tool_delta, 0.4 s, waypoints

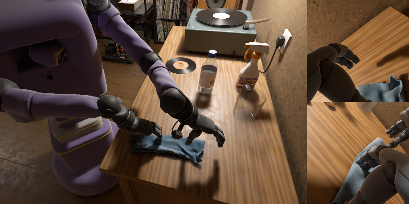R -50 551 389, 1 100 -1, 100 -1 -4, 83, tips 17 -11 104, 26 92 107, 7 92 107. L 146 515 340, 6 100 -1, -100 6 4, 83, tips 17 11 104, 26 -92 106, 7 -92 106. Camera 566, -3 69 72, 100 4 0

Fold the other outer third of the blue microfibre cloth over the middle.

R500499502501500500500t500500500i500499500m500499500 L481523497500500500500t500499500i500500500m500501500
